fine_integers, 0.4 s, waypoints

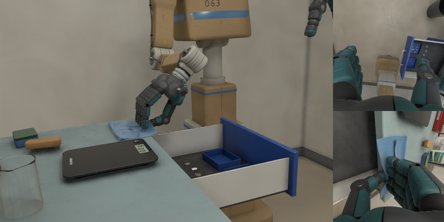R 431 -483 877, 0 -71 -71, 0 -71 71, 0, tips 0 -16 181, 43 4 184, 14 4 184, -14 4 184, -43 4 184. L 690 31 1146, 4 3 -100, 13 -99 -2, 156, tips 0 97 180, 43 -93 183, 14 -93 183, -14 -93 183, -43 -93 183. Camera 1357 -710 1144, -92 30 -25, 33 94 -6
43108,-48276,87703,23550,-22,2,0,0,-1615,18071,4273,437,18379,1424,439,18380,-1425,439,18380,-4273,435,18379,68974,3115,114631,-31088,-2046,-624,15640,0,9661,18023,4273,-9338,18343,1424,-9339,18343,-1425,-9338,18343,-4273,-9338,18343

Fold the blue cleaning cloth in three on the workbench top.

43070,-48937,89403,26147,-45,-2,0,0,-945,17816,4273,185,18216,1424,186,18216,-1424,185,18216,-4273,184,18216,68958,3060,114648,-31087,-2043,-621,15640,0,9662,18023,4273,-9339,18343,1424,-9339,18343,-1425,-9339,18343,-4273,-9339,18343
